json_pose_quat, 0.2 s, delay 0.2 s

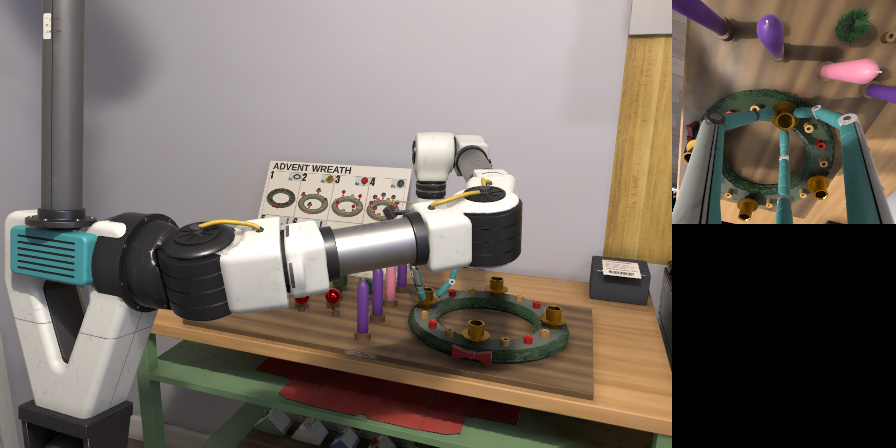R 589 -379 922, 0 0 -100, 99 -16 0, 35, tips 0 -24 199, 20 12 199, -20 12 199. Base. Camera -540 -656 1371, 89 38 -25, 39 -92 -1
{"arm": {"position": [0.589, -0.379, 0.922], "rotation": [0.000, 0.760, 0.649, -0.001], "gripper": 0.035, "thumb": [0.000, -0.024, 0.199], "index": [0.020, 0.012, 0.199], "middle": [-0.020, 0.012, 0.199]}, "base": [0.000, 0.000, 0.000]}

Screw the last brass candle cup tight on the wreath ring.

{"arm": {"position": [0.591, -0.378, 0.921], "rotation": [-0.001, 0.790, 0.613, -0.001], "gripper": 0.027, "thumb": [0.000, -0.020, 0.199], "index": [0.016, 0.009, 0.199], "middle": [-0.017, 0.009, 0.199]}}
